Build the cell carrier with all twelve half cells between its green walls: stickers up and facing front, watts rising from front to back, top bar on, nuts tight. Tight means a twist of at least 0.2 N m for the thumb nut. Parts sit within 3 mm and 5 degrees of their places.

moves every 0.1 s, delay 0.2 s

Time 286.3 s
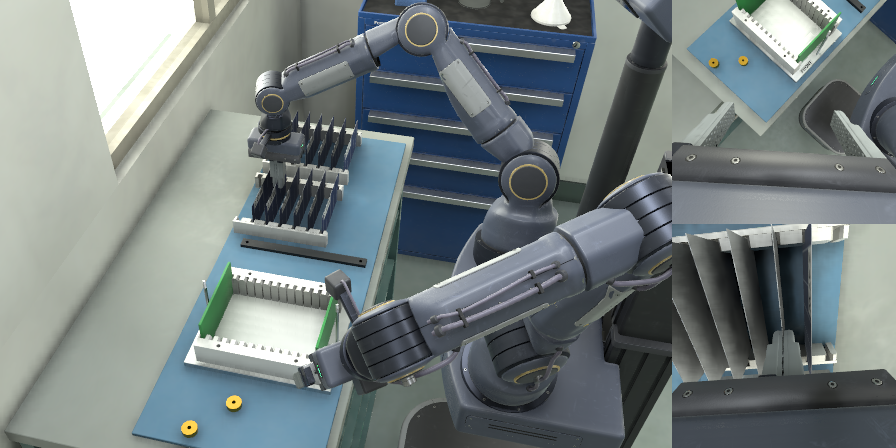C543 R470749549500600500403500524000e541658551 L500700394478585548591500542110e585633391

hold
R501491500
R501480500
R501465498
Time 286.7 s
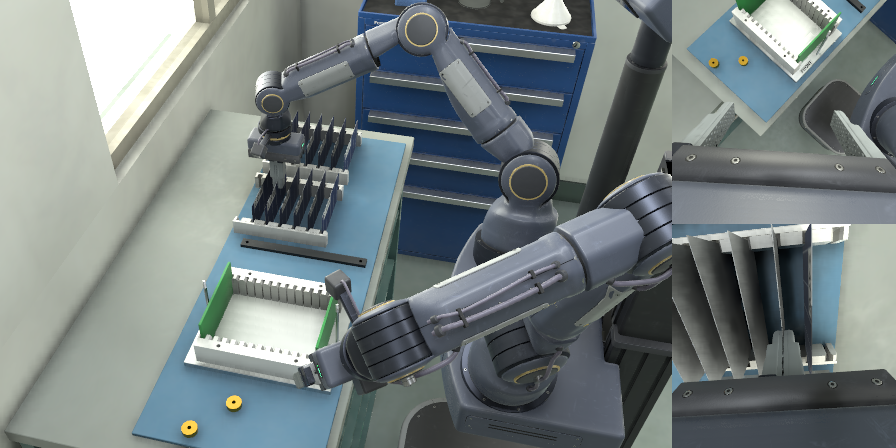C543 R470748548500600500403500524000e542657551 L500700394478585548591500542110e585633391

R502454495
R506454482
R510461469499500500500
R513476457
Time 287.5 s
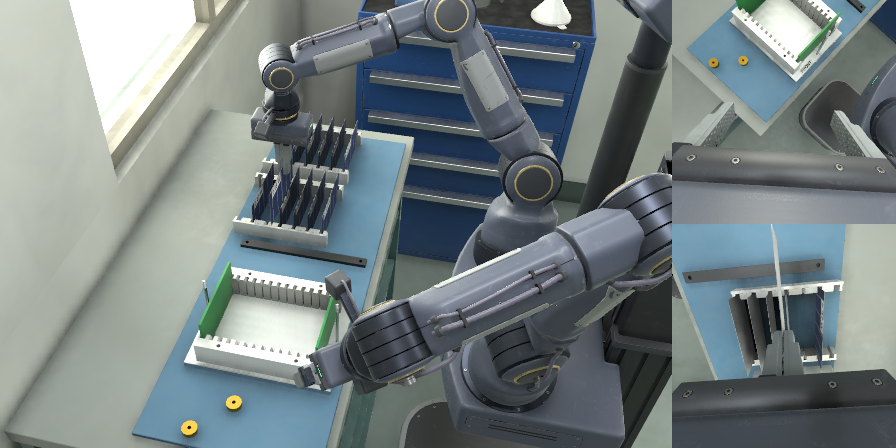C543 R477724524500600498403500524000e551645542 L500700394478585548591500542110e585633391

R517499446498500501500
R517499446
R517499445498500500500
R516500447498500500500
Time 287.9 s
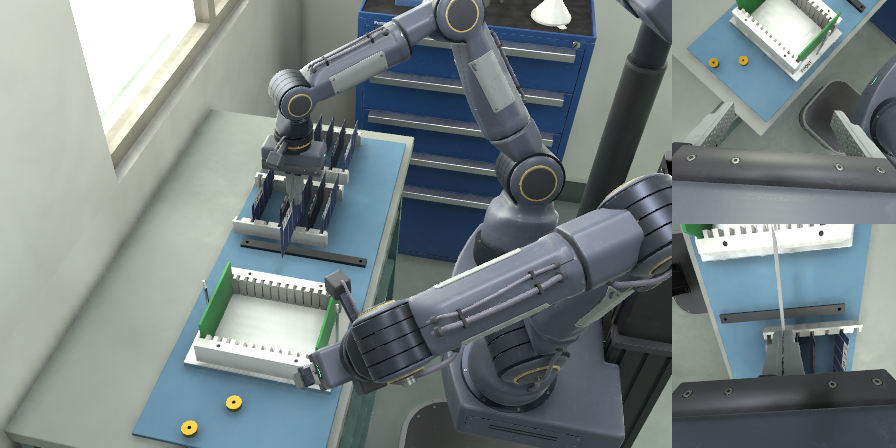C543 R483724500499600496403500524000e551642535 L500700394478585548591500542110e585633391

R516500447
R517502446498500500500
R516503447
R515507452498500501500
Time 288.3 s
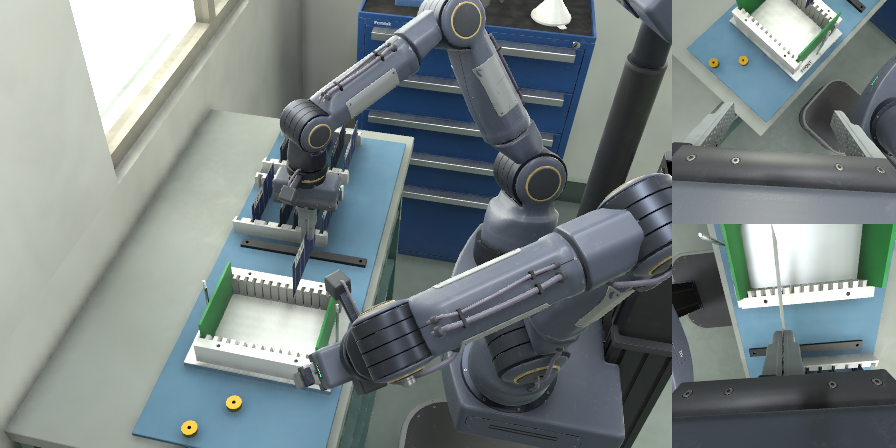C543 R489725476499600494403500524000e549642526 L500700394478585548591500542110e585633391

R513510459
R509512475
R504512490
R502508499
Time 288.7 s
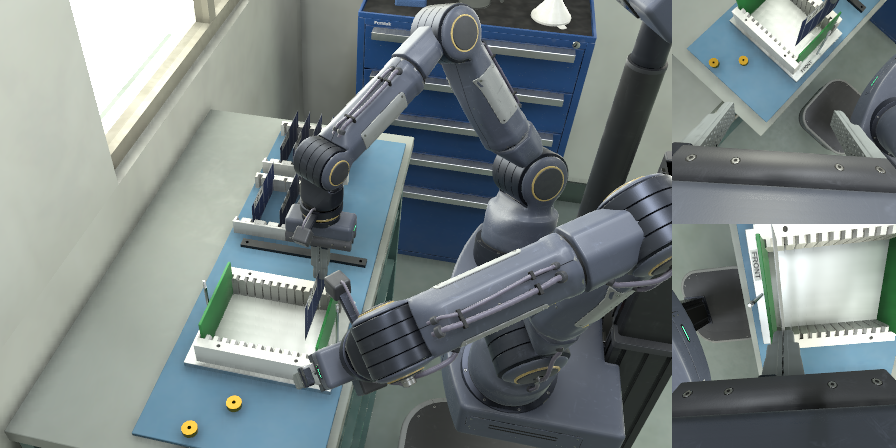C543 R494729459498600493403500524000e546643517 L500700394478585549591500542110e585633391

hold
hold
R501499501
hold
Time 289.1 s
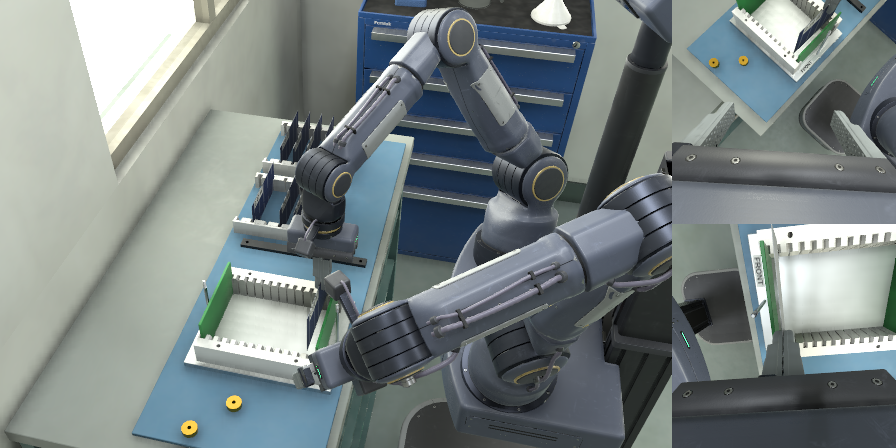C543 R494731458498600492403500524000e545643516 L500700394478585549591500542110e585633391

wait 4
R502503502
R502506502
R501507502
R501507501
R502507502
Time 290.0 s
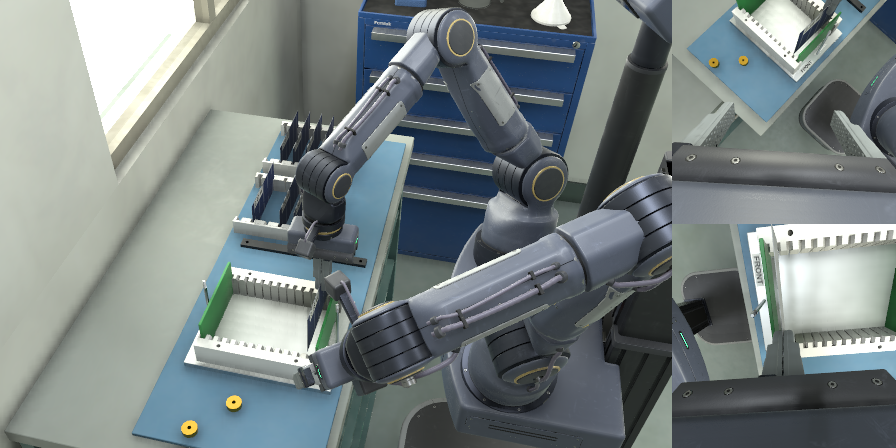C543 R494733459498600492403500524000e544644516 L500700394478585549591500542110e585633391

R502507503
R501508502501500500500
R501511500503499499500
R501515499505500498500
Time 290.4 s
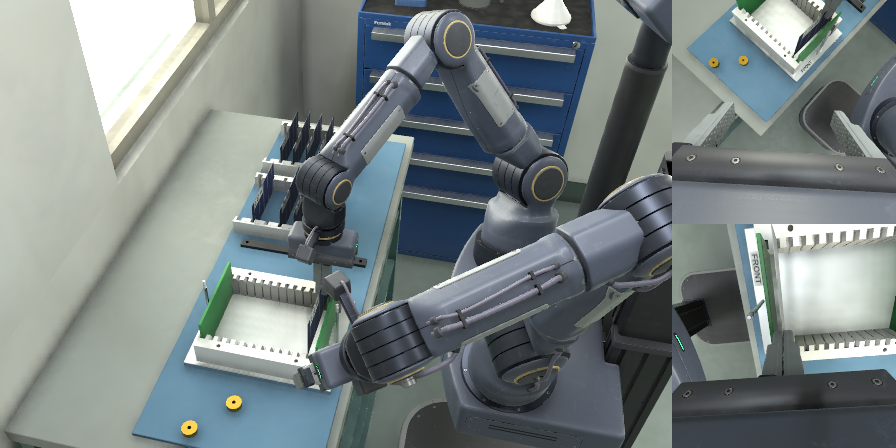C543 R494736459498600492403500524000e543645516 L500700394478585549591500542110e585633391

R501517498506500499500
R501517499504500500500
R501514500
R501508501500500500500
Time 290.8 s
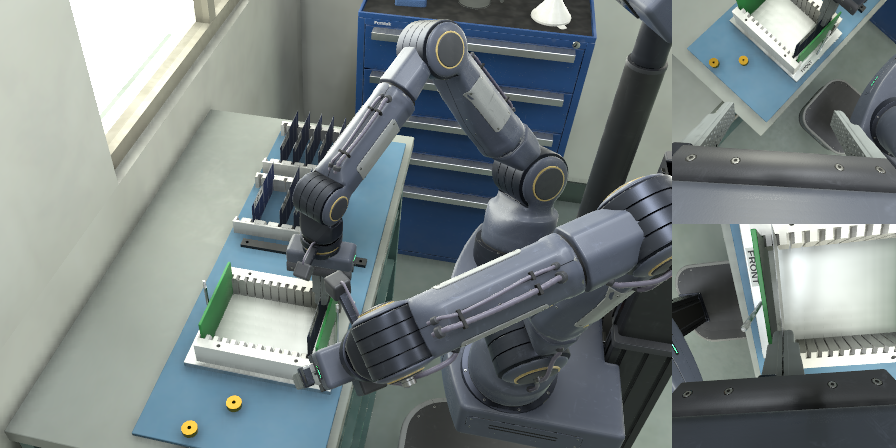C543 R494743458500600499403500523000e539648511 L500700394478585549591500542110e585633391

hold
hold
R501499500500500500510
R501499500500500500507
hold
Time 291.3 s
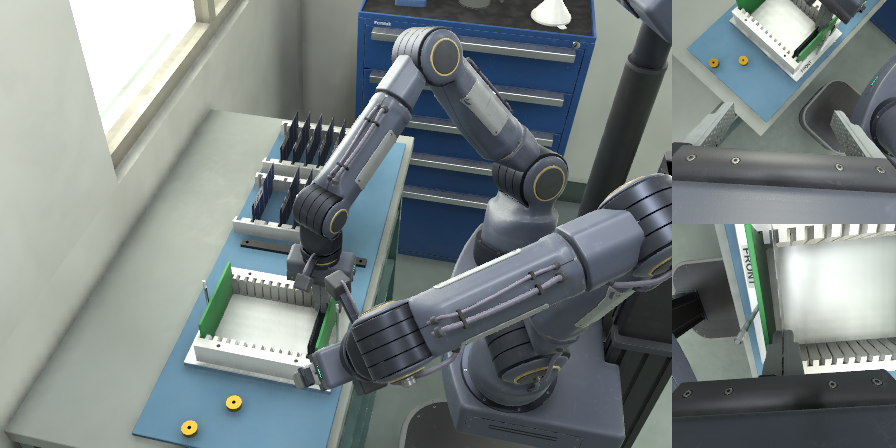C543 R494746458500600500403500524000e538649510 L500700394478585549591500542110e585633391

hold
hold
R502499501
hold
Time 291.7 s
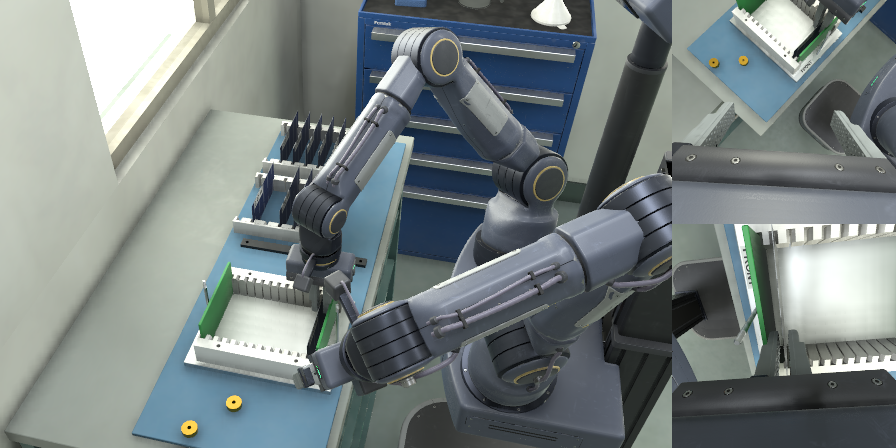C543 R494746458500600500403500524004e538649510 L500700394478585549591500542110e585633391

hold
R501491501
R501480501
R501466502
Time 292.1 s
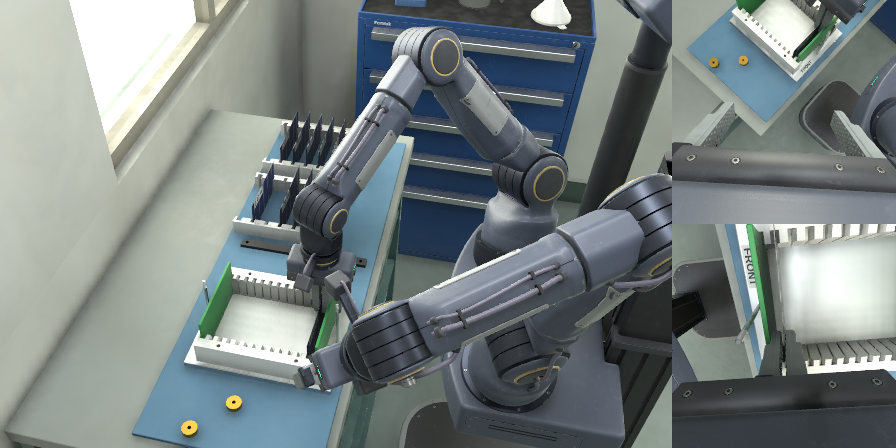C543 R494746458500600500403500524004e539648510 L500700394478585549591500542110e585633391

R501458506500500500516
R502466519
R502481534
R501491547
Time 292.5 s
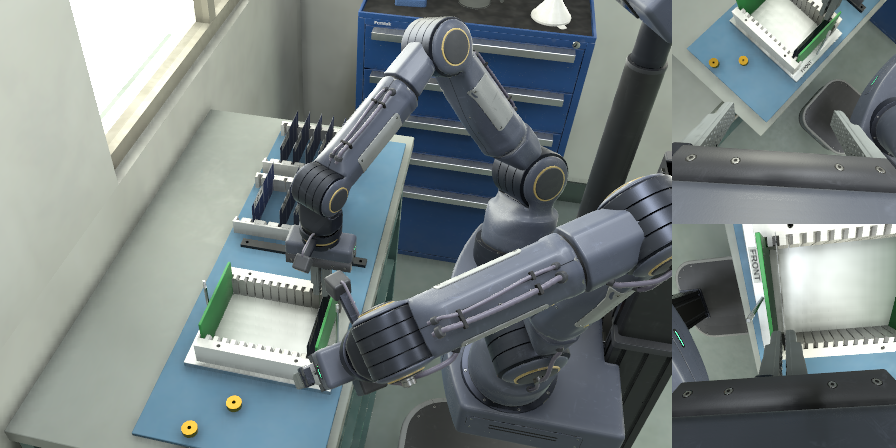C543 R494731460500600499403500523004e545643515 L500700394478585549591500542110e585633391

R501496554
R502499556
R502500556
R501500557
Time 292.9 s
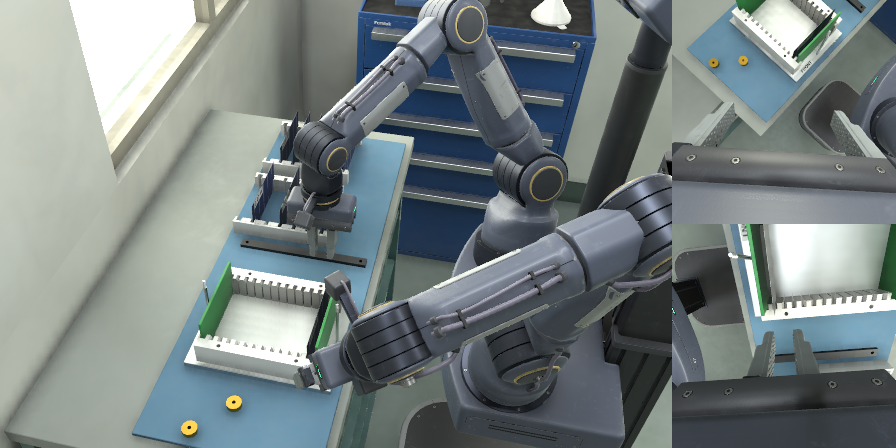C543 R494728480500600499403500524020e553640528 L500700394478585549591500542110e585633391

R501500556
R502499556
R502499556
R502500557
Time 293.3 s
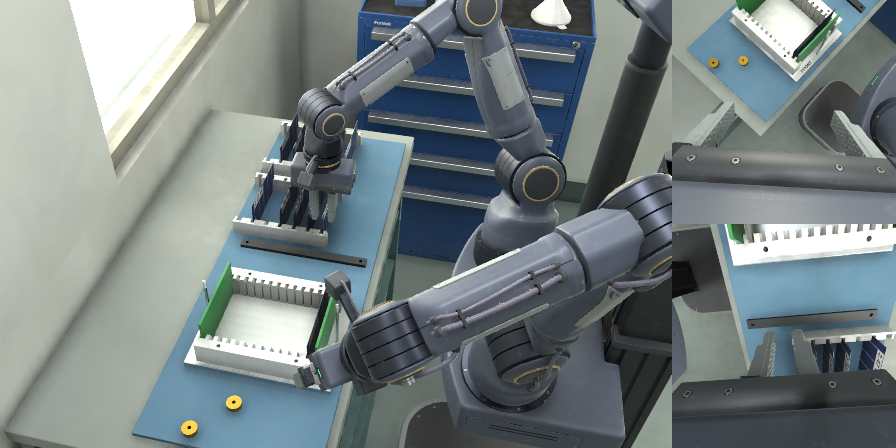C543 R495728505500600499403500524020e561639538 L500700394478585549591500542110e585633391

R501500557
R501499556
R502499556
R501499556
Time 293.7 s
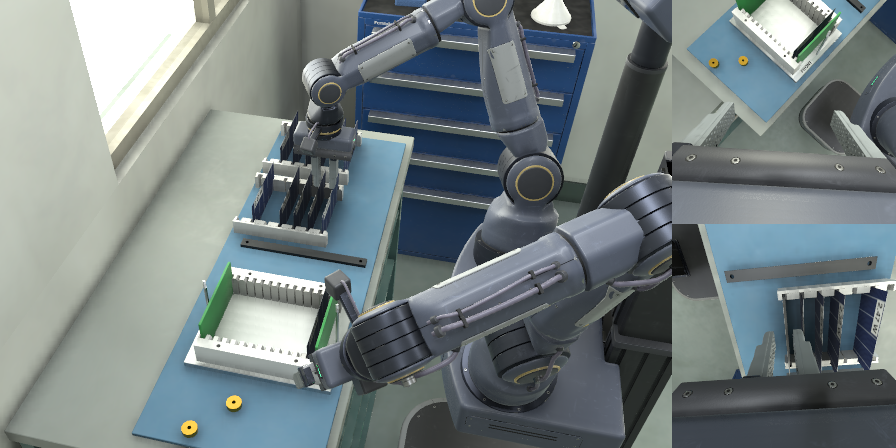C543 R496728530500600499403500523020e567639545 L500700394478585549591500542110e585633391

R501499557
R502500557
R502500557
R501500556
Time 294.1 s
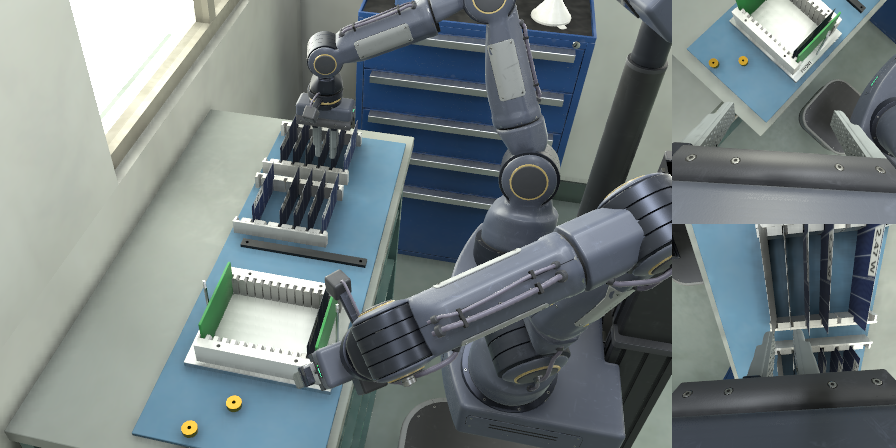C543 R496728554500600499403500524020e569641551 L500700394478585549591500542110e585633391

R501499555
R502499555
R502501555
R501510544
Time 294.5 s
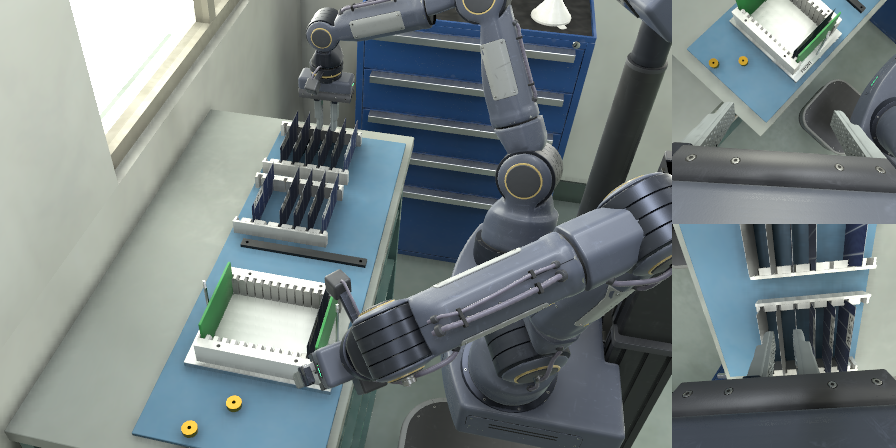C543 R497728579500600499403500523020e567645557 L500700395478585549591500542110e585633391

R501521531
R501534515
R501544505
R501538500
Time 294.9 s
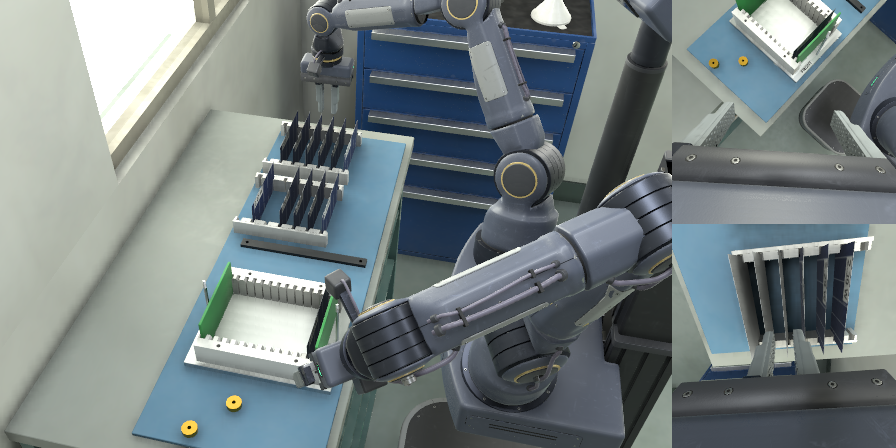C543 R497735596500600499403500524020e563652563 L500700395478585548591500542110e585633391

R501525499
R501511499
R501503499
hold
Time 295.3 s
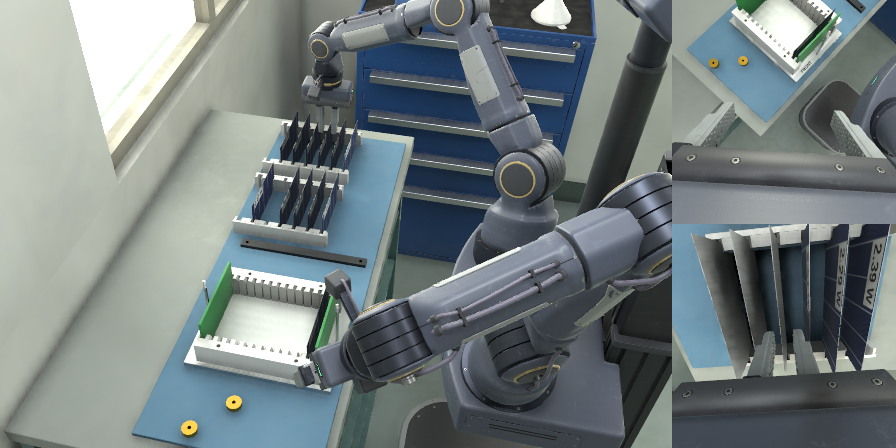C543 R497749596500600499403501524020e560655565 L500700395478585548591500542110e585633391

R501499499501500500480
hold
hold
hold
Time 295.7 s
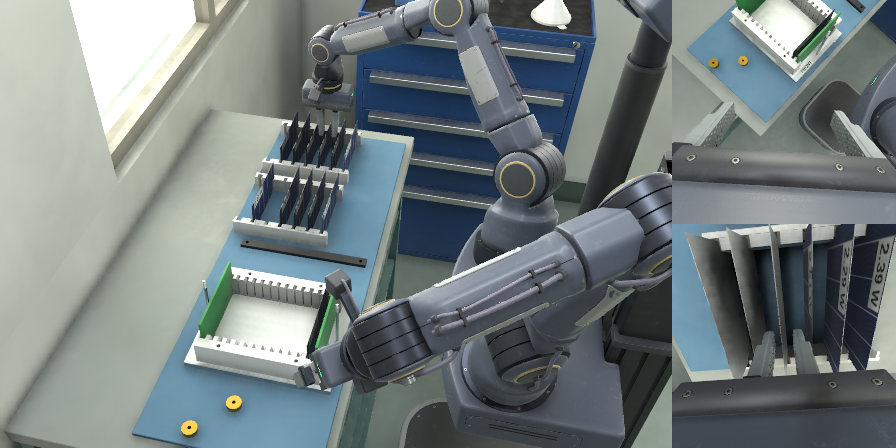C543 R497749596500600500403500524020e560655565 L500700395478585548591500542110e585633391

hold
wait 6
R500499499
hold
hold
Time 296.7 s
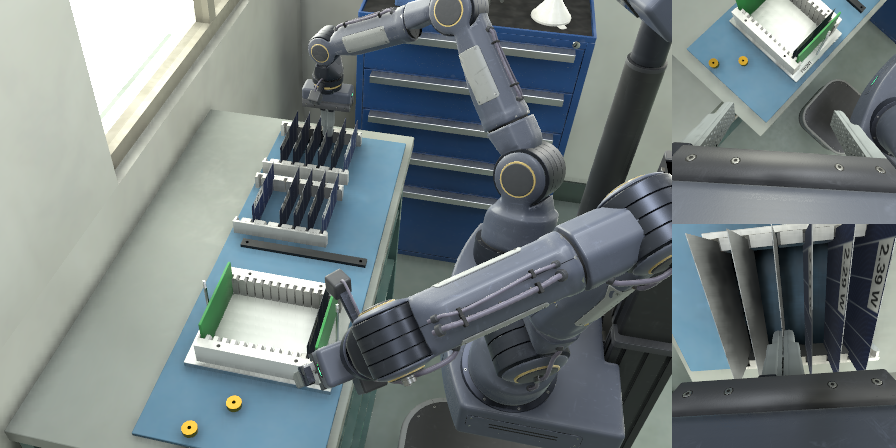C543 R497749596500600500403500524000e560655565 L500700395478585548591500542110e585633391

hold
R501491499
R501481499
R501466499
R501455496
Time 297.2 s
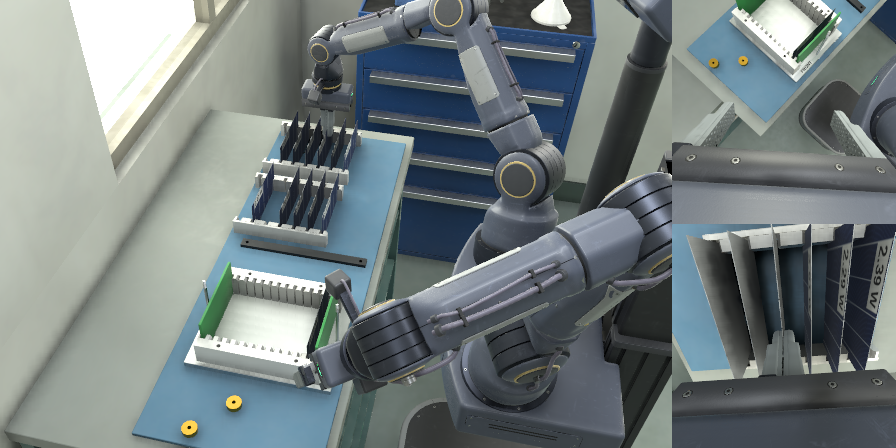C543 R497747596500600500403500524000e561654564 L500700395478585548591500542110e585633391

R501453483499500500500
R500461470
R499475457499500500500
R499487449
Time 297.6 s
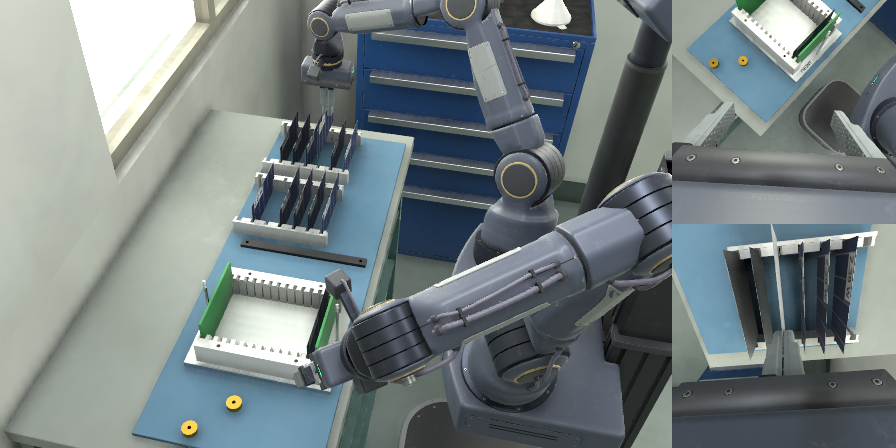C543 R497729591500600500403500524000e566647559 L500700395478585548591500542110e585633391

R499496445499500500500
R499499445
R499499446499500500500
R499499445498500501500
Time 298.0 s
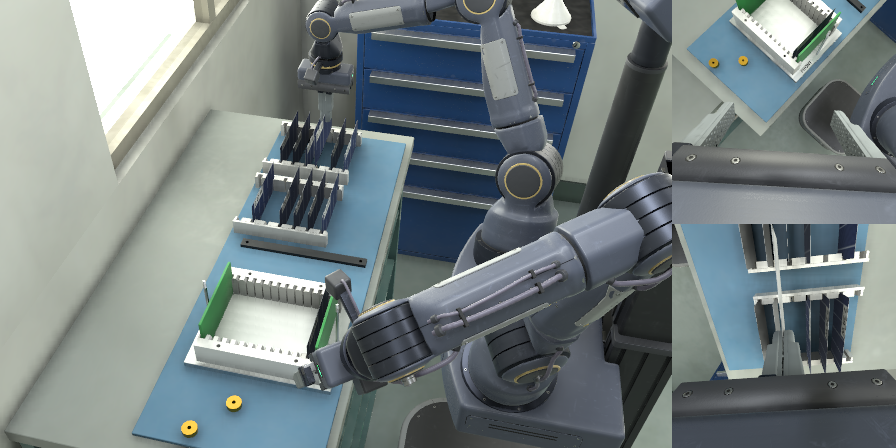C543 R496724569500600499403500524000e569642552 L500700394478585548591500542110e585633391

R500499444
R500499445
R499499447499500500500
R499500445
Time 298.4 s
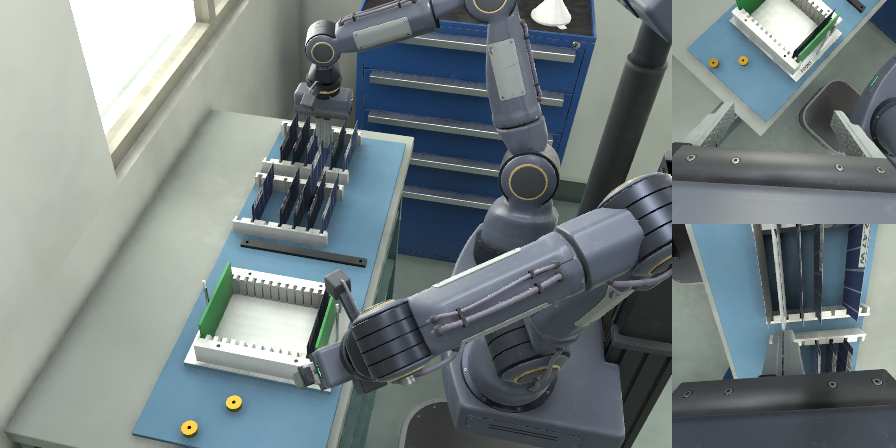C543 R495724545499600498403500524000e569639547 L500700394478585548591500542110e585633391

R499500444498500500500
R499499446
R499499445
R500499445499500501500
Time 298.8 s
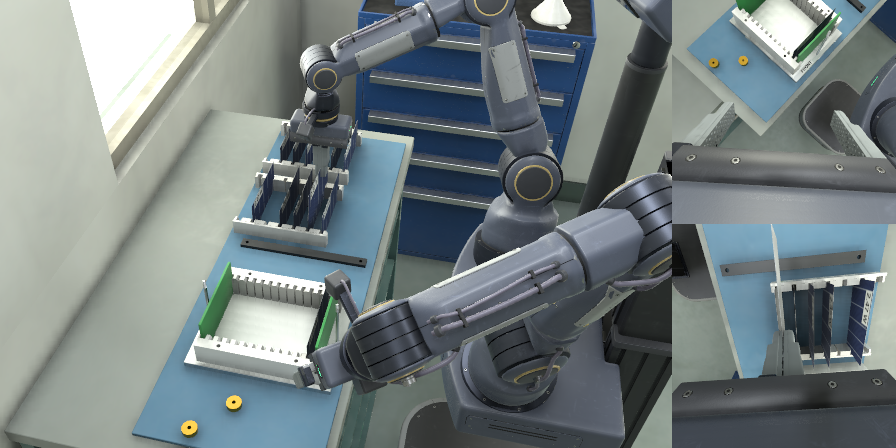C543 R493724522499600496403500524000e564639542 L500700394478585548591500542110e585633391

R500499447498500501500
R500499446
R499500446
R499501445499500500500
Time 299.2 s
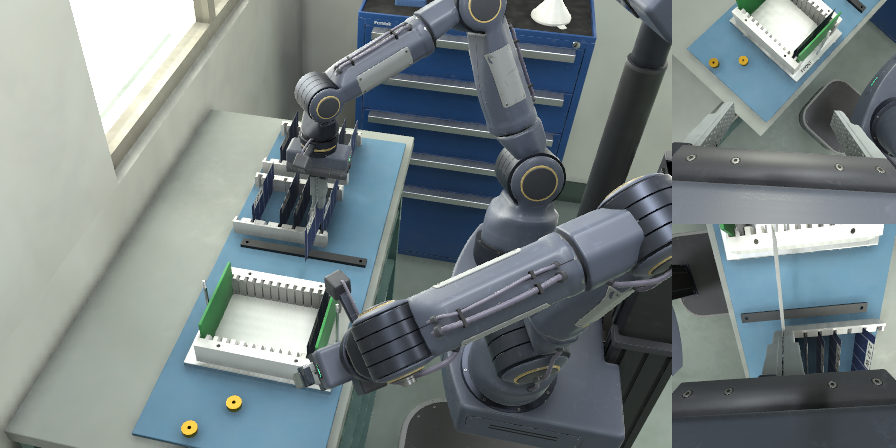C543 R492724498498600495403500524000e557639535 L500700394478585548591500542110e585633391

R499502446
R500503446498499501500
R500506451
R500510460
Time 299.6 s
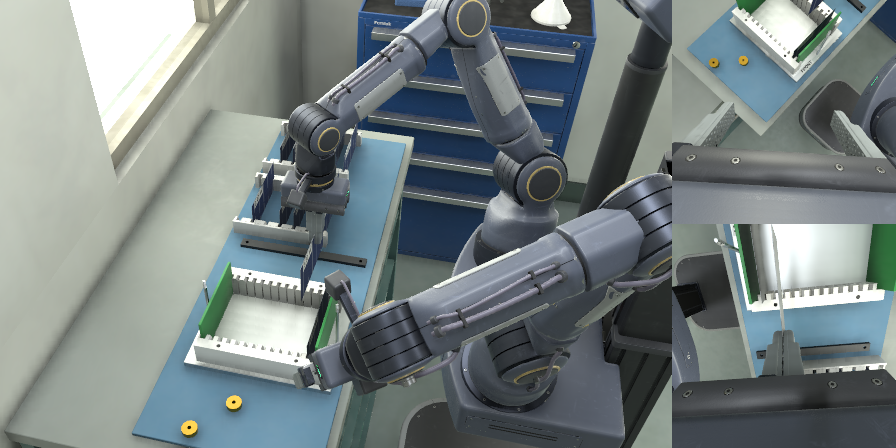C543 R491725474499600494403500524000e548642523 L500700394478585548591500542110e585633391

R500513476
R500513491
R501507499
hold
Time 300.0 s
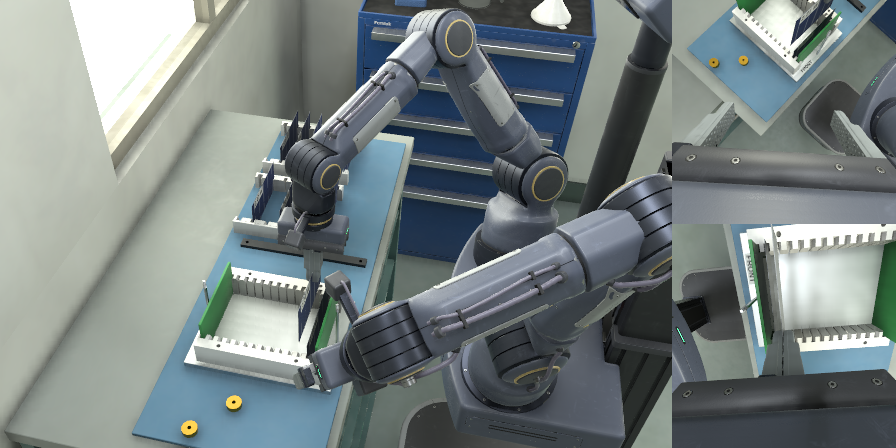C543 R490730459498600493403500523000e543645516 L500700394478585549591500542110e585633391

hold
hold
hold
hold
R501500502
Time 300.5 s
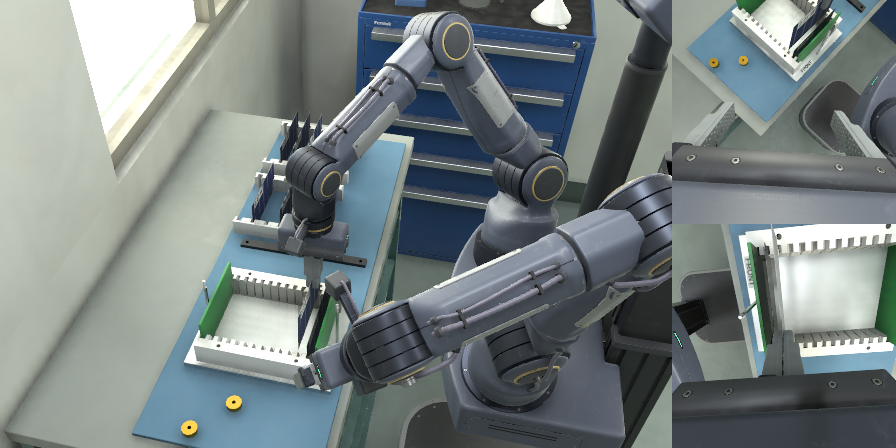C543 R490731459498600493403500523000e543645516 L500700394478585549591500542110e585633391

hold
R501499502
hold
hold
hold
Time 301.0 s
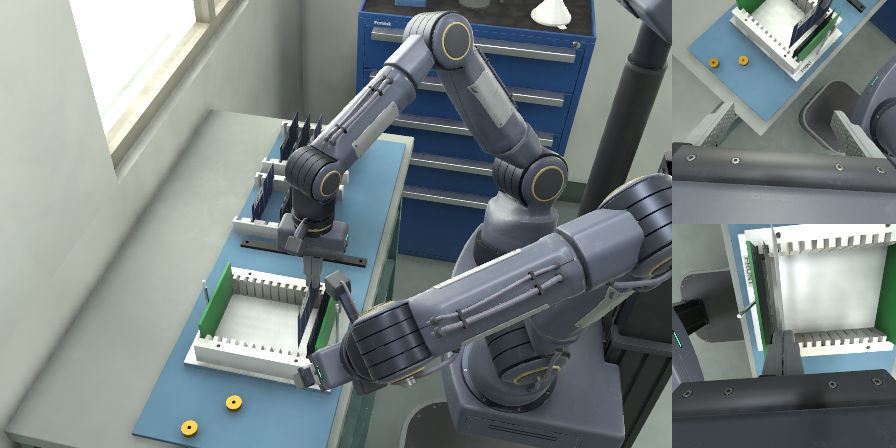C543 R490731460498600493403500523000e543645516 L500700394478585549591500542110e585633391

R502503501
R502507501
R502508501
R501507501
R501507502
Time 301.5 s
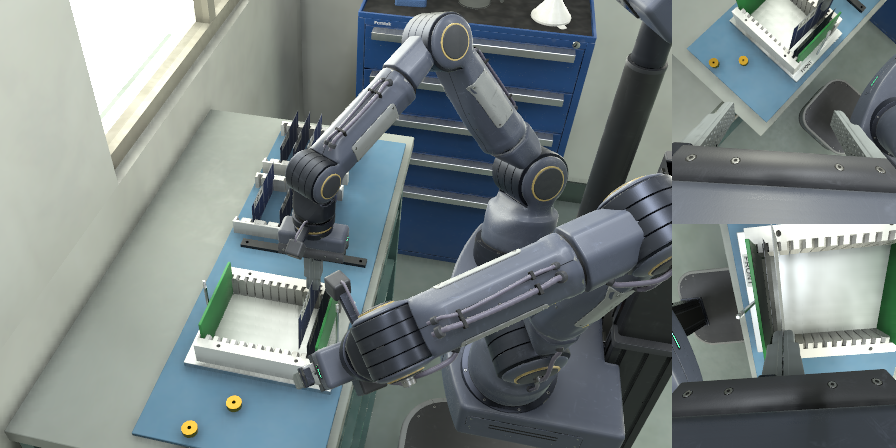C543 R490734460498600493403500523000e542645516 L500700394478585549591500542110e585633391

R502507503
R502508502501501500500
R501510500503501499500
R500514498505500498500
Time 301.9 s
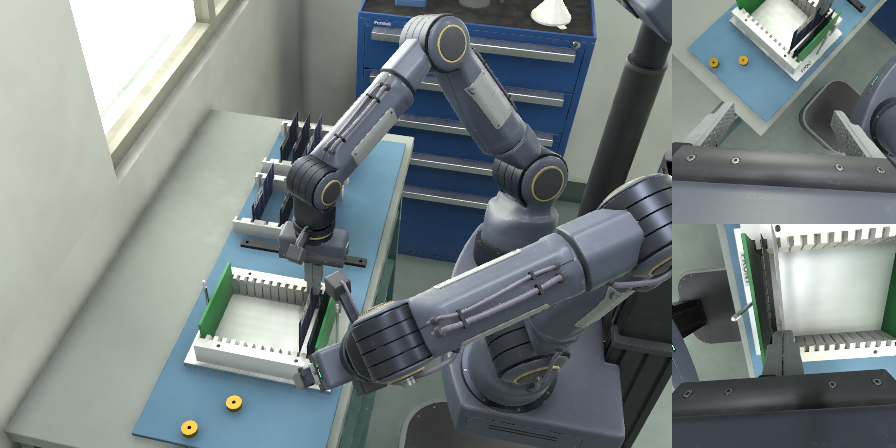C543 R490737460498600493403500524000e541646515 L500700394478585549591500542110e585633391

R500517498506500499500
R501516499504500500500
R502513500
R501508501
